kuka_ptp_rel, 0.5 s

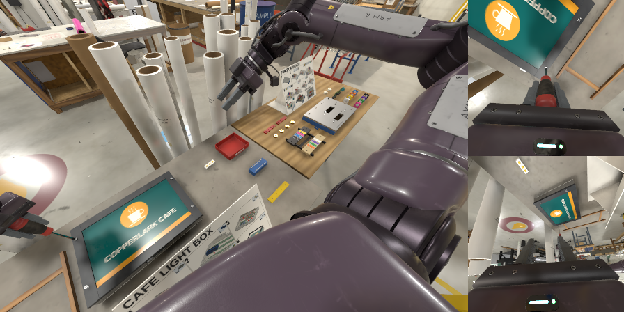R joints -26 116 35 100 -46 54 67, 512 -247 1310, 16 69 -71, -97 23 0, 47. L joints 108 54 -117 80 -79 12 154, 534 383 1090, 0 0 -100, -63 78 0, 29. Torso joints 870. Base. Head -32 50. Camera 122 -40 1576, 54 -34 -77, -53 -85 0

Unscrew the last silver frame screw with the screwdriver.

R: PTP_REL {A1 -0.31, A2 -0.16, A3 -0.11, A4 0.18, A5 0.27, A6 -0.34, A7 -0.09}
L: PTP_REL {A1 1.27, A2 -0.53, A3 -2.04, A4 0.03, A5 0.81, A6 1.07, A7 -12.50}
L: GRIP(0.3)
SET_torso({t1 3.4})
